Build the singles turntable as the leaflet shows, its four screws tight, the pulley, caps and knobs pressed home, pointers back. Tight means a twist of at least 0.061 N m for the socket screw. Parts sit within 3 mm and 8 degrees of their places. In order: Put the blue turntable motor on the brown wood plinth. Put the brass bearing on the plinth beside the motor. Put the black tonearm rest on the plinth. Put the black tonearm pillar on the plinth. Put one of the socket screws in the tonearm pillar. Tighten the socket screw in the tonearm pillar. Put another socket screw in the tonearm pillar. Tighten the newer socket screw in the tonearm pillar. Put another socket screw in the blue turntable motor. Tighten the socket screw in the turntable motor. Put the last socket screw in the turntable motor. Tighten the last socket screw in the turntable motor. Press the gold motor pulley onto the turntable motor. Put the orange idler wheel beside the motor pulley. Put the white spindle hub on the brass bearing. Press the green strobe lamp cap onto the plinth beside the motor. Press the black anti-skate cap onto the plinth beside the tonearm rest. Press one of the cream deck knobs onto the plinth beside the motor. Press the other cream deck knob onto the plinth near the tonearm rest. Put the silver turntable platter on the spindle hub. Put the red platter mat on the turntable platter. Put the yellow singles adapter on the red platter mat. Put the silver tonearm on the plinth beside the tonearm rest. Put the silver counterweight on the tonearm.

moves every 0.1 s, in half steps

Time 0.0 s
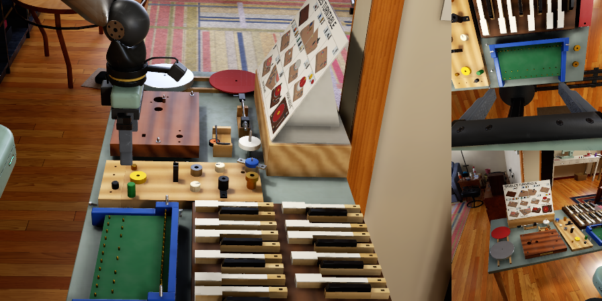C531 R465661516500600500505500400110e386568544

hold
B500505500
B500517500
B500528500
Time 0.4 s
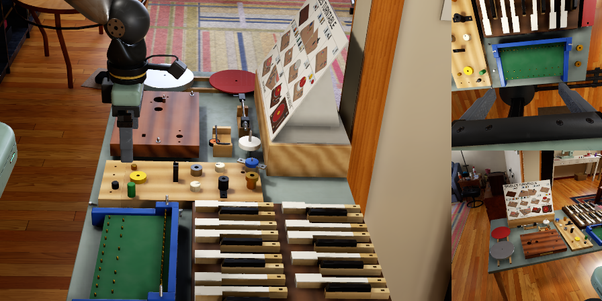C531 R465661520500600500505500400110e386568547

B500530500
B500519500
hold
hold
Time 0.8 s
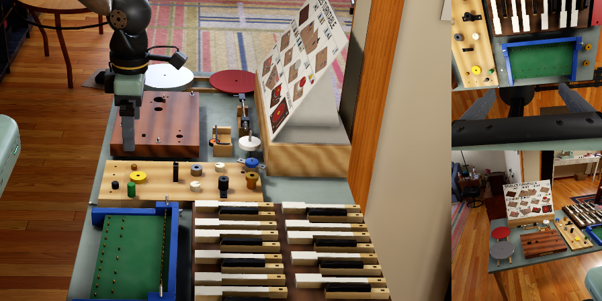C531 R465661527500600500505500400110e386568556

hold
hold
hold
R510490513500498500460
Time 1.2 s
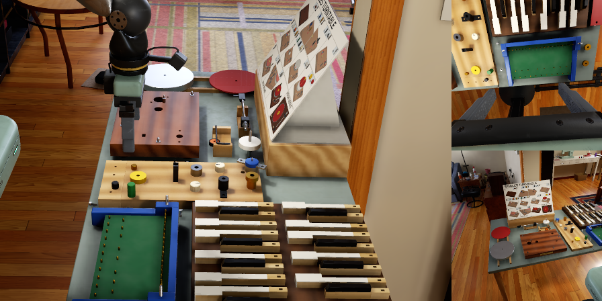C531 R465661527500600500505500400110e386568555

R521484527500496500460
R541502546500492500460
R556526563500488500478
R563540573500486500500
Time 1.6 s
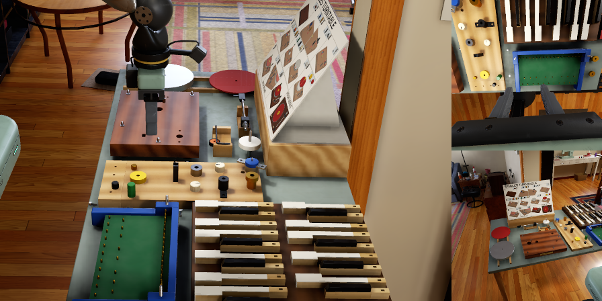C531 R475663539500600500512500401048e391569556

R560544573500484500500
R558548569500484500500
R558552569500484500500
R561550572501482499500
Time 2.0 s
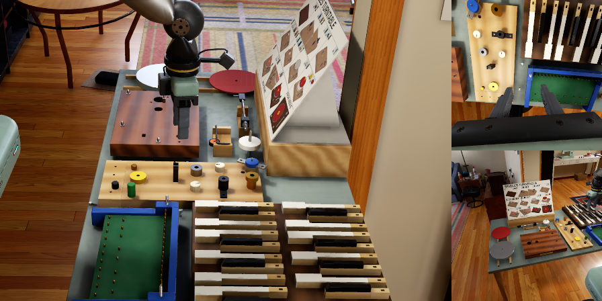C531 R488674554499600500524500403048e405575559

R563550573501480499500
R563550570500482497500
R563552570500482497500
R563550570500482500500
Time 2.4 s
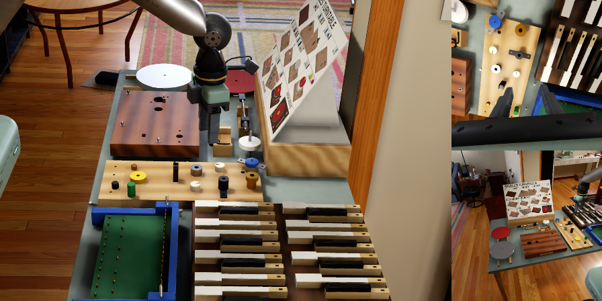C531 R502685570500600500538500407048e420583563

R563550570500482500500
R560550570501482499500
R558552566501482499500
R558552566500482500500
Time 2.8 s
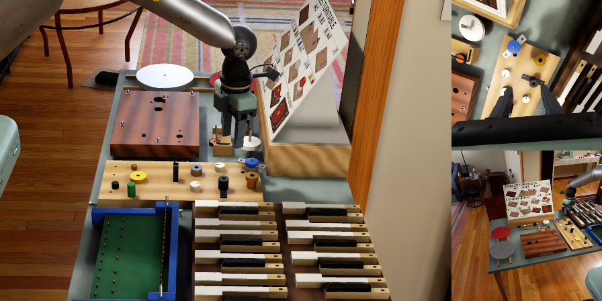C531 R515696585499600500550500414048e434596569

R558554569499484499500
R553554563500488497500
R544554552501490499500
R528542531501492499500
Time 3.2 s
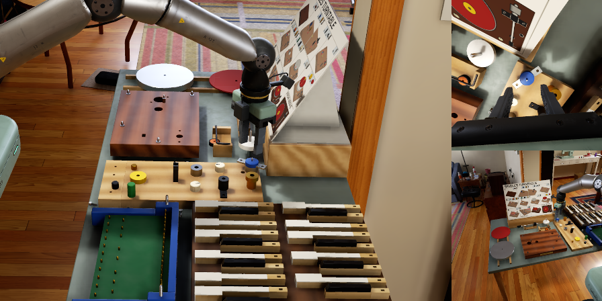C531 R526708598499600500558500419048e445612576

R514530514
R506516503
R501510499
hold
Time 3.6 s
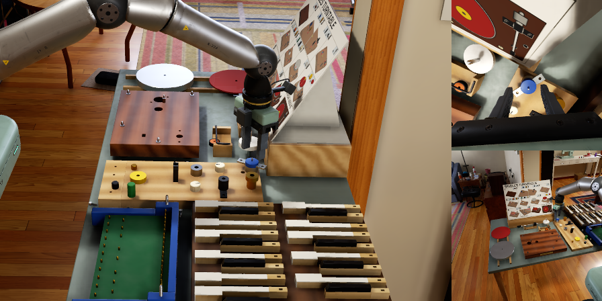C531 R527711599500600500559500419048e447616577

R501502499
hold
R500500500
R499500499
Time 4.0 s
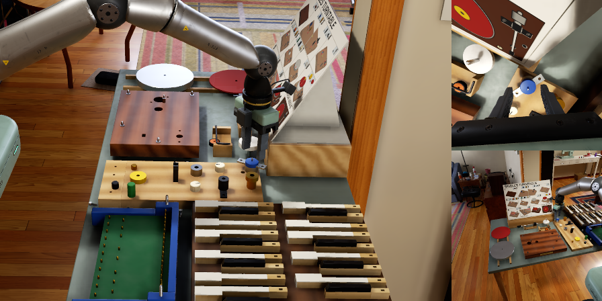C531 R527711599500600500559500419048e447616577

R499508496
R497518494
R497524494
R500524497
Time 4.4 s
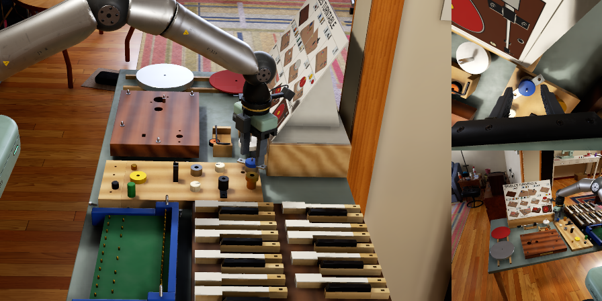C531 R526715598500600500559500419048e447617577

R500518500
R500508500
R500504500
R500504500
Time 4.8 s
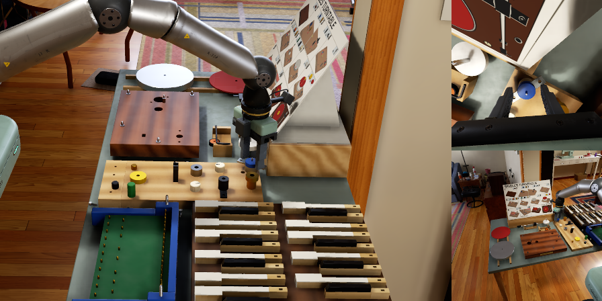C531 R526717598500600500559500419048e448618577

hold
hold
hold
R500500500500500500460
R500500500500500500460
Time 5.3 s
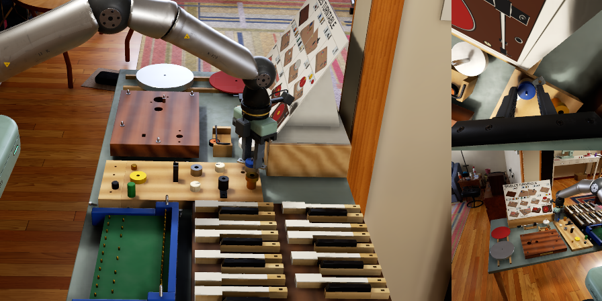C531 R526718598500600500559500419033e448618577

R500500500500500500467
hold
R497488503500498500500
R493468507500494500500
R476456527500488500500
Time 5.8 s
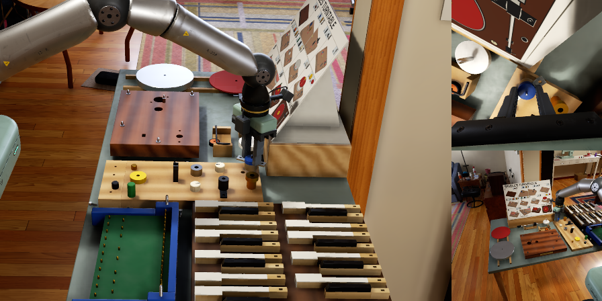C531 R526715598500600500560500420030e447616577

R454460555500482500500
R440470575500474500500
R437478581499470501500
R438482580499468501500
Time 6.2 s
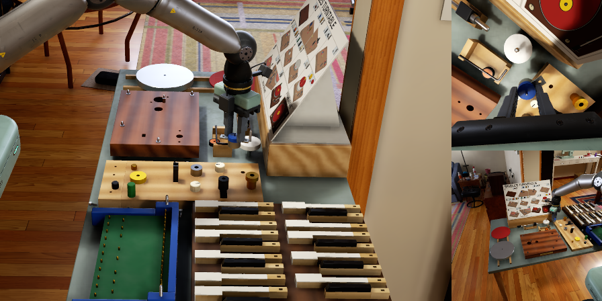C531 R514708613500600500574500432030e440607582

R437484581500464500500
R437488578500464500500
R438490577500464500500
R438488577500464500500
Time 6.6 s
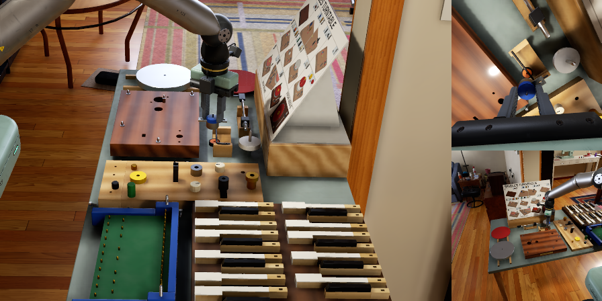C531 R500705630500600499589499455030e434601588

R440486575501464501500
R440488575501464501500
R440490578500464500500
R435490582500464500500
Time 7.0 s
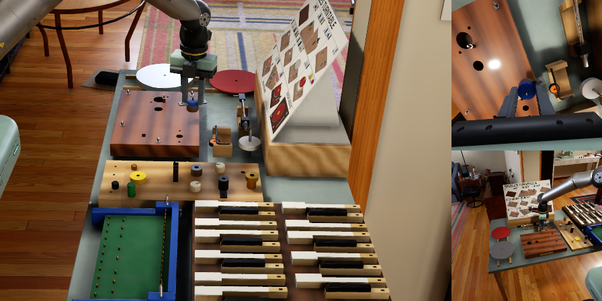C531 R486703647500600500598500481030e429599594

R437488581500464500500
R435488582500466500500
R434490581500468500500
R440506572500472500500
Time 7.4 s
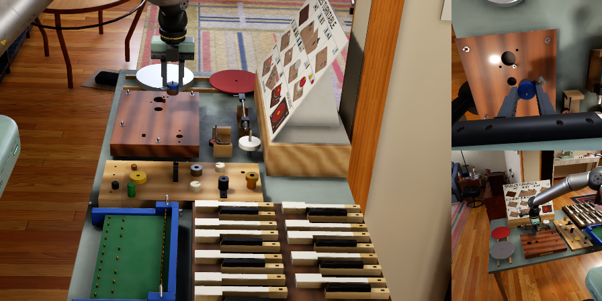C531 R472700665500600500600500508030e424599601

R452528557500478500500
R471540538501486501500
R487536518
R497526503
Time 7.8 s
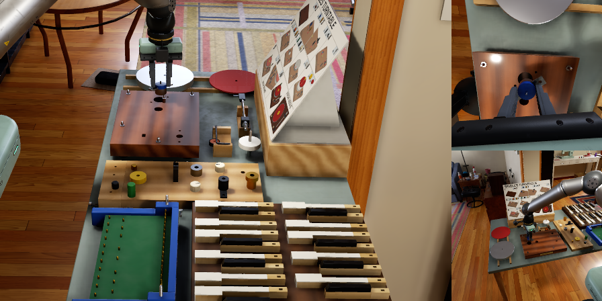C531 R465706674500600500598500519030e424602607

R500526497
R501526496499500501500
hold
hold
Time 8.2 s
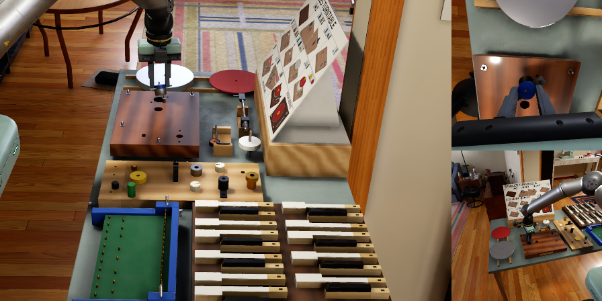C531 R464707676501600501598499520031e424603608

hold
hold
R503520489496504501500
R501522490
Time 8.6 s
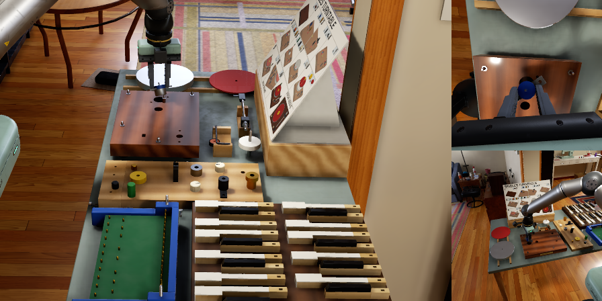C531 R464708676501600501598499519030e424603608

R501522490
R503520489499504501500
R500506500
R500502500500500500500
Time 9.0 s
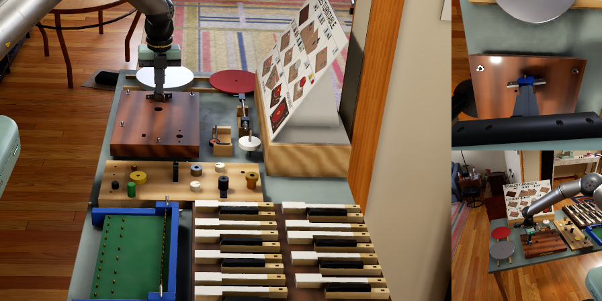C531 R464711675500600500598500517000e425604609

R501504499
R503506497
R501508499
R501510499
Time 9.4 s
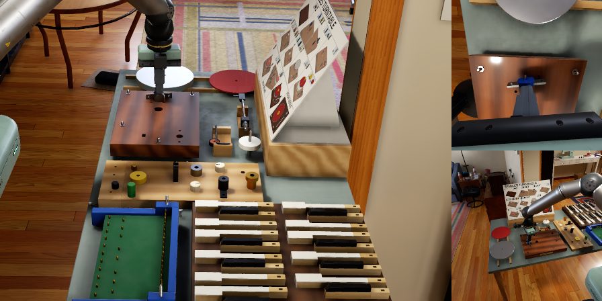C531 R464711675500600500598500518000e425605609

hold
hold
R501492499
R501474499
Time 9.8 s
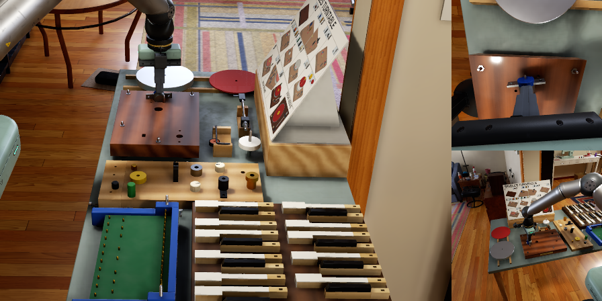C531 R464710675500600500598500518000e425604609

R500456500
R500454500
R503464500
R501476499
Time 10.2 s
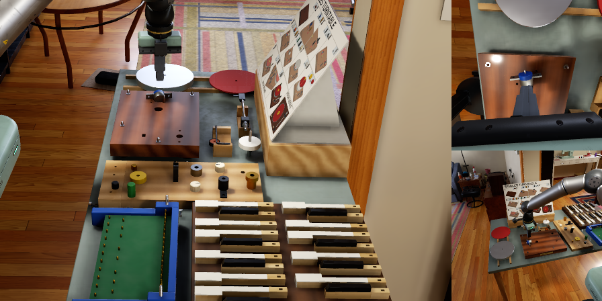C531 R464701675500600500598500518000e423601607

R499488499
R499494499
R500498500
hold
hold
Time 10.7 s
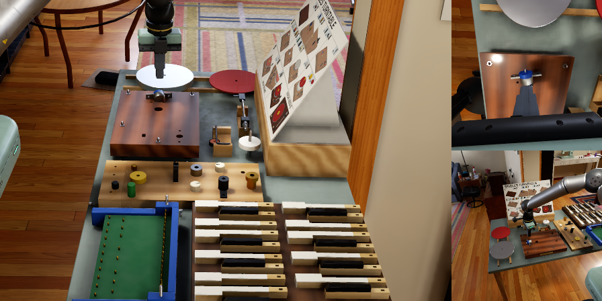C531 R464700675500600500598500518000e422600606

R499496501487500496540
R497496506472500495540
R497508511455498492540
R500522508441496489540
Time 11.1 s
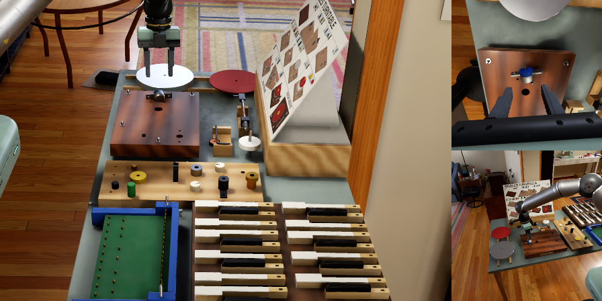C531 R464699675503599486598500518049e420606616

R499526507436498488535
R497524503442498488500
R499520501459498490500
R500516500475498494500
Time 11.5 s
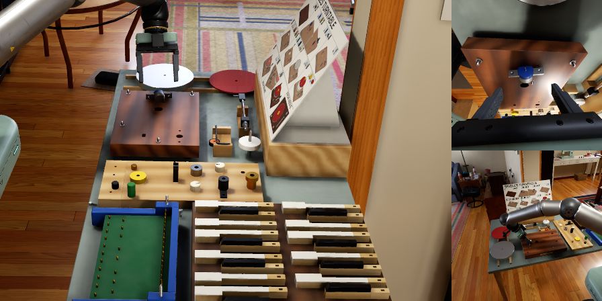C531 R464705677512582444598500520084e415628635

R500512497
R500510497496500499500
R501504499
hold
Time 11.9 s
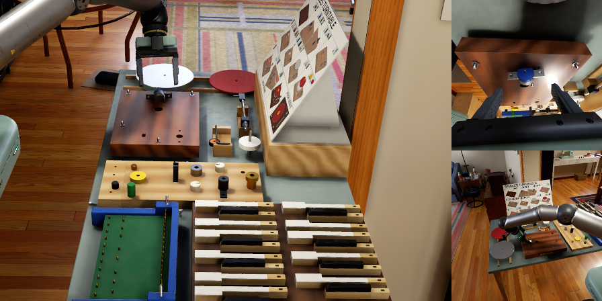C531 R464707676513578439598500520084e415632637

hold
hold
R500516500500500503500
R499530501499500507500
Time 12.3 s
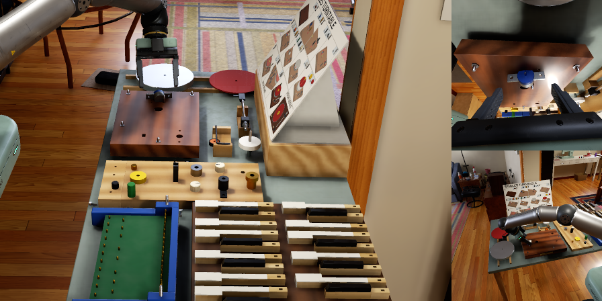C531 R464709677511579439598501520084e415633637

R499534501
R500526500
R500518500
R500512500
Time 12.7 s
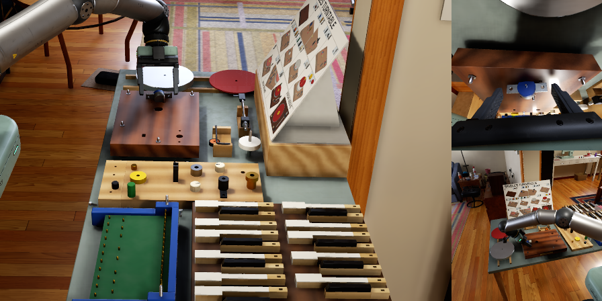C531 R464714677510578439598503520084e416638638

R500508500
hold
R501502499
hold
